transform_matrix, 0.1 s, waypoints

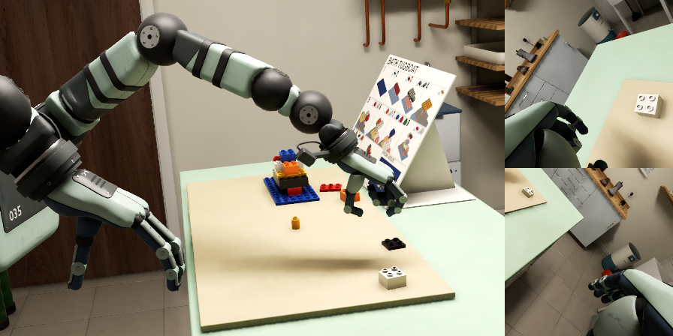R 463 -372 213, 0 0 -100, 98 21 0, 81, tips 13 -10 103, 18 89 104, 3 89 105, -11 90 102. L 677 123 93, 0 0 -100, -100 2 0, 23, tips 13 -15 90, 14 -63 91, 5 -37 62, -8 -34 56. Base. Camera 748 -957 490, -23 94 -27, 97 22 -8
right matrix: -0.208 0.978 -0.002 0.463 0.978 0.208 0.002 -0.372 0.002 -0.001 -1.000 0.213; gripper: 0.081; thumb: 0.013 -0.010 0.103; index: 0.018 0.089 0.104; middle: 0.003 0.089 0.105; ring: -0.011 0.090 0.102
left matrix: -0.017 -1.000 0.003 0.677 -1.000 0.017 -0.005 0.123 0.004 -0.003 -1.000 0.093; gripper: 0.023; thumb: 0.013 -0.015 0.090; index: 0.014 -0.063 0.091; middle: 0.005 -0.037 0.062; ring: -0.008 -0.034 0.056
base: 0.000 0.000 0.000

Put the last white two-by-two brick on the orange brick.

right matrix: -0.203 0.979 0.001 0.463 0.979 0.203 0.004 -0.371 0.004 0.002 -1.000 0.213
left matrix: -0.105 -0.995 0.006 0.690 -0.994 0.105 -0.006 0.096 0.006 -0.006 -1.000 0.080; index: 0.014 -0.064 0.091; ring: -0.008 -0.034 0.054
